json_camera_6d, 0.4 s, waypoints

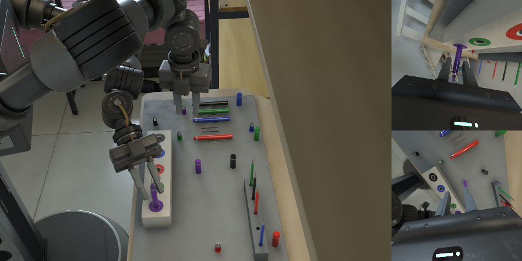R -20 -51 996, 3 72 69, 98 12 -17, 30. L -98 136 940, 42 88 -23, 89 -35 30, 26. Base. Camera 1742, -4 -72 -70
{"right": {"position": [-0.020, -0.051, 0.996], "rotation": [0.209, -0.684, 0.699, 0.977, 0.121, -0.174], "gripper": 0.030}, "left": {"position": [-0.098, 0.136, 0.940], "rotation": [-0.182, 0.331, 0.926, 0.889, -0.348, 0.299], "gripper": 0.026}, "base": [0.000, 0.000, 0.000]}

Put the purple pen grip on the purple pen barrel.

{"right": {"position": [-0.020, -0.088, 1.117], "rotation": [0.746, -0.487, 0.455, 0.665, 0.500, -0.554], "gripper": 0.030}, "left": {"position": [-0.097, 0.136, 0.941], "rotation": [-0.181, 0.331, 0.926, 0.889, -0.348, 0.298], "gripper": 0.026}, "base": [0.000, 0.000, 0.000]}
